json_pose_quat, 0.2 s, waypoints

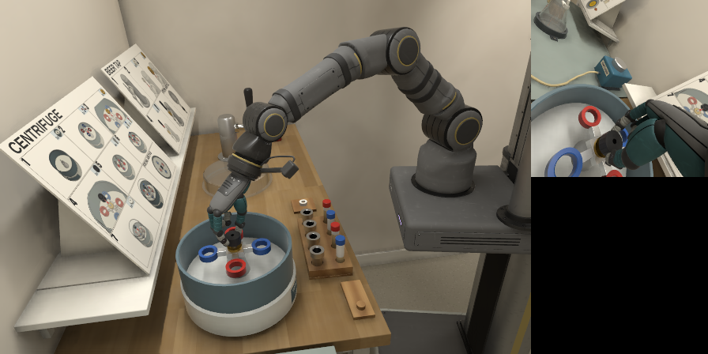R 522 362 145, 0 0 -100, 71 71 0, 12, tips 6 21 105, 18 55 106, 6 38 58. Base. Camera 339 905 563, 17 -87 -47, -99 -15 -9
{"arm": {"position": [0.522, 0.362, 0.145], "rotation": [0.001, 0.382, 0.924, 0.000], "gripper": 0.012, "thumb": [0.006, 0.021, 0.105], "index": [0.018, 0.055, 0.106], "middle": [0.006, 0.038, 0.058]}, "base": [0.000, 0.000, 0.000]}

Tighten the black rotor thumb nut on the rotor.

{"arm": {"position": [0.522, 0.361, 0.146], "rotation": [0.001, 0.382, 0.924, 0.001], "gripper": 0.016, "thumb": [0.013, 0.018, 0.105], "index": [0.012, 0.059, 0.106], "middle": [0.006, 0.038, 0.057]}}
